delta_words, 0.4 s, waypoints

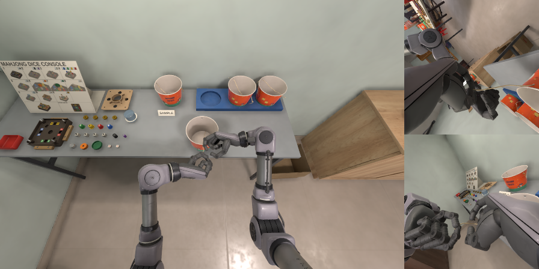R 23 577 221, -68 41 -61, -67 0 75, 5, tips 16 32 108, 22 61 110, 5 44 74, -11 40 66, -27 38 60. L 24 558 202, 58 15 80, -72 -37 59, 0, tips 14 -43 108, 21 -49 109, 5 -45 63, -12 -43 56, -28 -40 50. Base. Head 0 62. Camera 1596, 0 88 47, 100 0 0

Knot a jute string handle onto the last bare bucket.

R left 16 down 6 near 10 ccw 4 tipleft 1 close 1t500500500i500500500m500500501r500500500l500500500 L near 1 tipaway 0t502493496i499507496m500500501r500501500l500501500 B500500500
